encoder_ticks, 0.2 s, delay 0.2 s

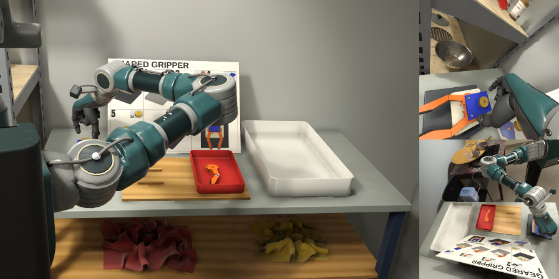R joints 124 68 -124 104 93 -49 13, 562 -278 100, 1 -1 -100, 93 37 1, 41, tips 15 8 124, 15 85 126, 6 44 74, -9 40 66, -21 39 59. Torso joints 584. Base. Camera -683 12 656, 80 -45 -41, -46 -89 7
3462,2826,641,3229,3103,1489,2193,41,15,8,124,15,85,126,6,44,74,-9,40,66,-21,39,59,584,0,0,2048

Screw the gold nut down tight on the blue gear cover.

3540,2860,697,3292,3126,1369,2226,41,15,8,124,15,86,126,6,44,74,-10,40,65,-21,39,59,584,0,0,2048
